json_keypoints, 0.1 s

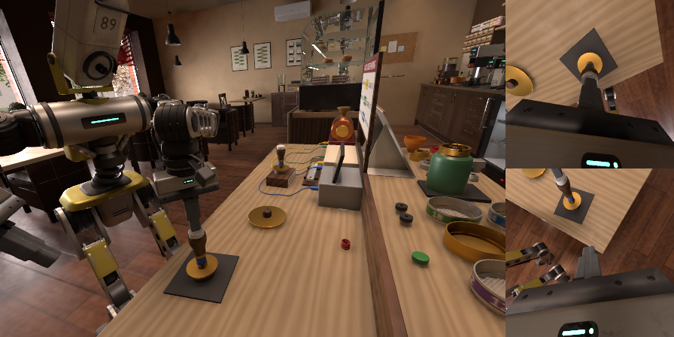R 471 -240 176, 28 50 -82, 87 -48 0, 0. L 539 -23 138, 0 0 -100, -41 -91 0, 0. Base. Camera 899 -241 406, -62 70 -36, 77 64 -6
{"right": {"points": [437.2, -300.3, 273.7, 462.0, -235.2, 175.5, 479.5, -244.9, 175.5]}, "left": {"points": [539.1, -23.7, 257.8, 534.7, -32.3, 137.8, 542.8, -14.1, 137.8]}, "base": [0.0, 0.0, 0.000]}

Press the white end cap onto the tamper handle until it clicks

{"right": {"points": [437.3, -300.6, 273.5, 462.1, -235.4, 175.3, 479.6, -245.1, 175.4]}, "left": {"points": [539.1, -23.7, 253.3, 534.7, -32.3, 133.3, 542.8, -14.1, 133.3]}, "base": [-0.2, 0.0, 0.000]}
